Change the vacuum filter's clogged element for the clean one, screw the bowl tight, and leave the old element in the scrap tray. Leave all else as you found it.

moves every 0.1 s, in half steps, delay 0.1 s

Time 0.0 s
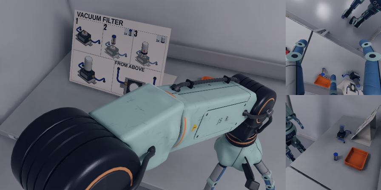C545 R541667346500600500410500543142t500418647i571541647m429541647e482569293

hold
B504501500
B515505500
B529509500
B542514499
B550516499
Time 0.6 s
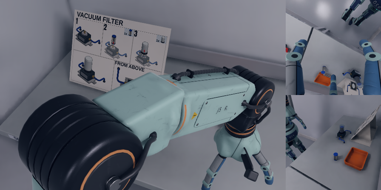C545 R543667358500600500410500543142t500418647i571541647m429541647e483569305

B555518499
B555518500
B551516500
B543514499
B531510499
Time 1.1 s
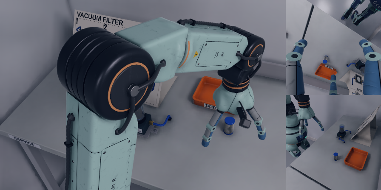C545 R547667388500600500410500543142t500418647i571541647m429541647e487569334

B517506500
hold
hold
hold
hold
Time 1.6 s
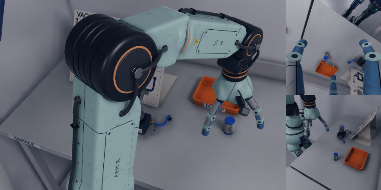C545 R547667391500600500410500543142t500418647i571541647m429541647e488569339

hold
hold
hold
R487500508500516500500t500504500i496498500m504498500
R473502519500532500500t500512500i490494500m510494500
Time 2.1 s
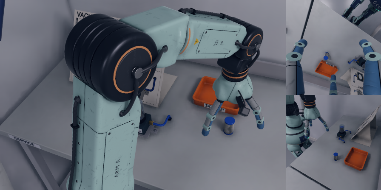C545 R546667392500600500412500547142t500419647i570540647m430540647e488569339

R468504521500538500500i490494500m510494500
R469504519500538500500t500510499i491495499m509495499
R471504518500538500500t500507500i491495500m509495500
R471504518500538500500t500506500i492495500m508495500
R469504518502538501500t500505500i496498500m504498500
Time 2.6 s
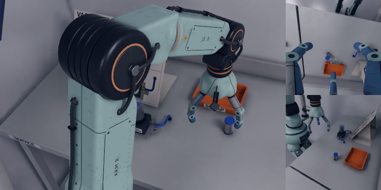C545 R538668398501600499434501575112t500434647i555532647m445532647e486568339

R467504519502538501500t500506500i497498500m503498500
R467504519499538502500t500502501i491495500m509495500
R468506521499536502500t500499500i499499500m501499500
R470506522500536500500t500499500i498499500m502499500
R471504520500538500500t500502500i503502500m497502500
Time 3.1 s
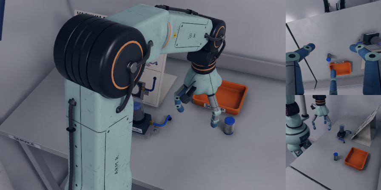C545 R529669404500600499465501594102t500437647i550529647m450529647e484568340

R469502519502538501500t500503500
R469502519502538501500
R469504519500538500500
R470506522499538502500
R469506519501538503500
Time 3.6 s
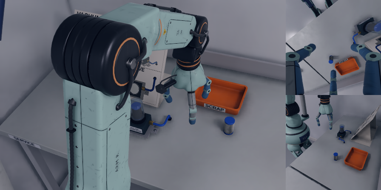C545 R521670409500600499501501600103t500440647i551530647m449530647e483569341

R467504519502538501500
R467504519500538500500
R469506518500538500500
R471506518500538500500
R471504520500536500500
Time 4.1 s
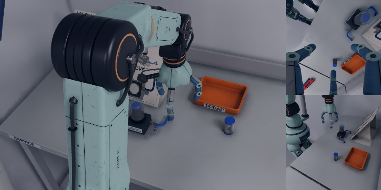C545 R512672414500600499537500593103t500440647i551530647m449530647e482569343

R471504520502536501500
R467504517502538501500
R467504517499538502500
R468504521499538502500
R469504524502538501500
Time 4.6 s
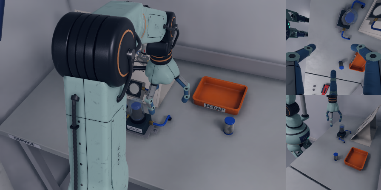C545 R503673420500600499568501574103t500440647i551530647m449530647e482570346

R470506522502538501500
R470506522500536500500
R470506522500536500500
R470504522500538500500
R470504522500538500500
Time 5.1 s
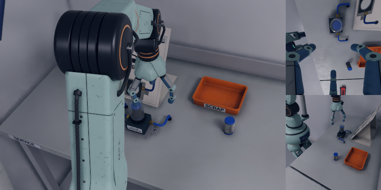C545 R495674426500600499589500545103t500440647i551530647m449530647e481571351

R470504522502538501500
R471504520502538501500
R471506520500538500500
R473506519500534500500
R484502512502520501500
